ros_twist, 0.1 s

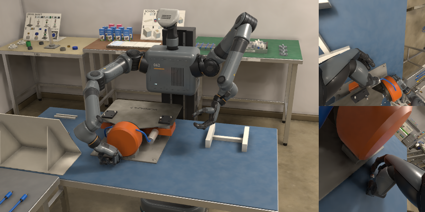R 630 -159 -2, -2 -2 -100, -27 96 -1, 13, tips 17 26 107, 26 67 108, 6 43 75, -13 41 67. L 416 210 172, 49 -86 -14, -15 -24 96, 34, tips 17 -22 124, 26 -72 125, 6 -72 124, -15 -72 121. Base. Camera 2016 517 990, -87 -27 -41, -28 96 -3

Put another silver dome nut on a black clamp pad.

right_twist: {linear: {x: 0.000, y: 0.000, z: 0.000}, angular: {x: 0.00, y: 0.00, z: 0.00}}
right_gripper: {position: 0.013}
right_thumb: {thumb_x: 0.000, thumb_y: 0.000, thumb_z: 0.000}
right_index: {index_x: 0.000, index_y: 0.000, index_z: 0.000}
right_middle: {middle_x: 0.000, middle_y: 0.000, middle_z: 0.000}
right_ring: {ring_x: 0.000, ring_y: 0.000, ring_z: 0.000}
left_twist: {linear: {x: 0.000, y: 0.000, z: 0.000}, angular: {x: 0.00, y: 0.00, z: 0.00}}
left_gripper: {position: 0.034}
left_thumb: {thumb_x: 0.000, thumb_y: 0.000, thumb_z: 0.000}
left_index: {index_x: 0.000, index_y: 0.000, index_z: 0.000}
left_middle: {middle_x: 0.000, middle_y: 0.000, middle_z: 0.000}
left_ring: {ring_x: 0.000, ring_y: 0.000, ring_z: 0.000}
cmd_vel: {linear: {x: 0.000, y: 0.000}, angular: {z: 0.00}}
